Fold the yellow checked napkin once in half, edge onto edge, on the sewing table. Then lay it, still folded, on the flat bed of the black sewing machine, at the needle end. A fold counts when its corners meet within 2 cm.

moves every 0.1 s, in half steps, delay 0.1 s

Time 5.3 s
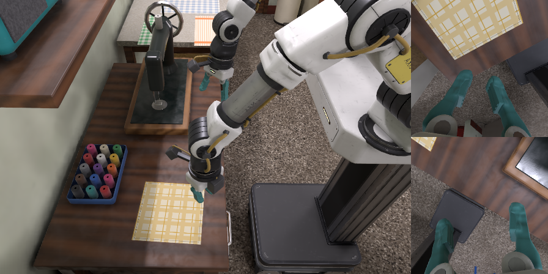C548 R513637407486598485427500569072e572529435 L506652335500600500576500565014e559540338

R495540469495460511500 L465548517501542502496
R495542469495458511500 L468546517501542502500
R498540470495458511500 L472544515500542503495
R498540470495460511500 L476544515498542501500
R496540471495460511500 L479544512498540501500
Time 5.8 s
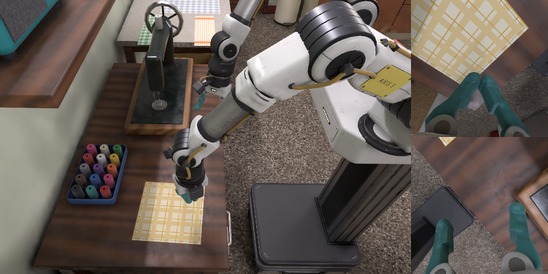C548 R512647400485596477409495540072e563536437 L498664339500600500594499535000e551552337

R497542468495460511500 L484548509500540500500
R497540468494460509500 L489552505501540502500
R498538470494462509500 L495552503501540502500
R496536473494462509500 L500548503500540503500
R499526481496472508500 L501534502500528503500
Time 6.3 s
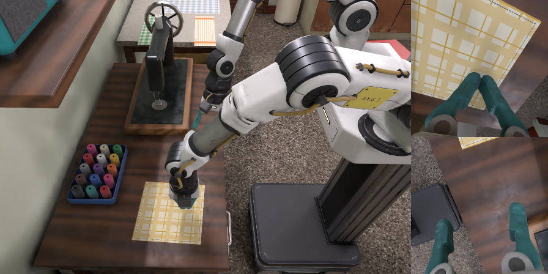C548 R510657392486594468401489509072e555545440 L495676340501600500600499503000e546563335

R501512492
L503502500500504500500
hold
hold
hold
